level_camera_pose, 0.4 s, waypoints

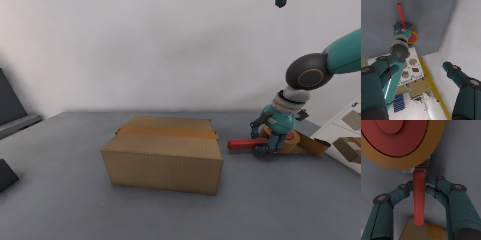R 256 251 338, -3 96 27, 15 27 -95, 16, tips 0 -19 145, 12 15 145, -12 13 146. L 170 -116 311, 47 82 33, 1 -38 93, 87, tips 0 52 145, 12 -51 147, -12 -51 146. Base. Head 0 26. Camera 1073, 0 44 90, 100 0 0
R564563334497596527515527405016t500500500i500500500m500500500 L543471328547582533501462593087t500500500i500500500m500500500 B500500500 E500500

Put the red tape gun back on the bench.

R563565336501600501516501401001t500521490i500478490m500488496 L543471328547582533501462593086
